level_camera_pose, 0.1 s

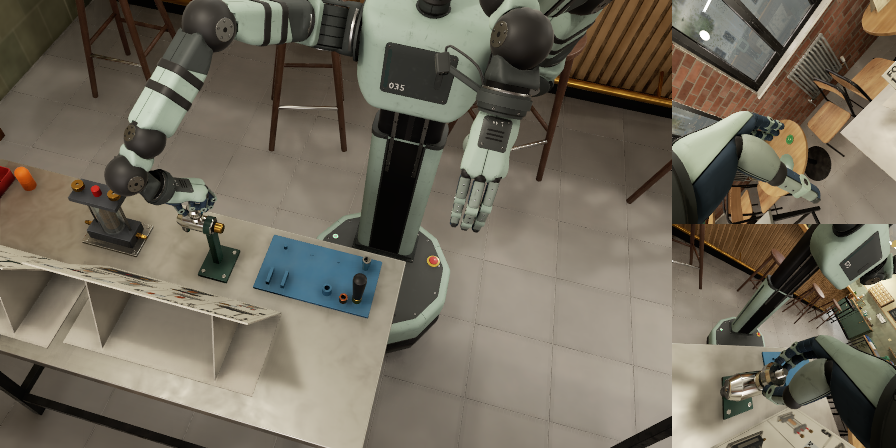R -248 923 668, -2 100 4, 90 0 44, 28, tips 13 19 104, 20 60 105, 5 58 105, -8 36 47. L 197 574 454, 0 100 0, 27 0 96, 81, tips 13 10 103, 18 -89 104, 3 -89 105, -11 -90 102. Base. Camera 1126, 4 82 57, 100 -4 0
R438731417498600504590500544028t500500500i500500500m500500500r500500500 L549643364500600500527500596081t500500500i500500500m500500500r500500500 B500500500

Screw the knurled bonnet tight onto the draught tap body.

R438732417498600504590500544013t502517496i499491498m500493497
